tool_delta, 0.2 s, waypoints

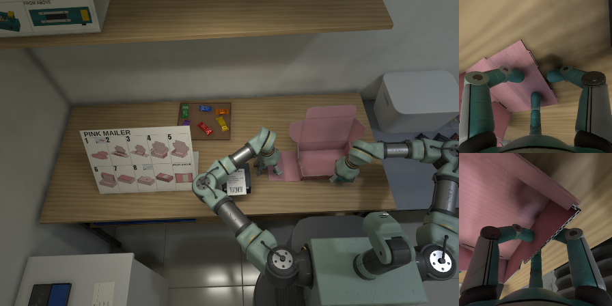R 406 1167 546, -11 99 4, 4 4 -100, 0, tips 0 -11 129, 6 4 132, -4 4 133. L 137 1187 613, 19 98 1, -98 19 -4, 40, tips 0 29 132, 24 -14 133, -24 -14 132. Base. Camera 1192, -3 86 50, 100 4 0

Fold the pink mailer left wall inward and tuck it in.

R501501513499500500516t500516489i476485474m523485473 L500490503500500500501t500500500i500500500m500500500 B500500500
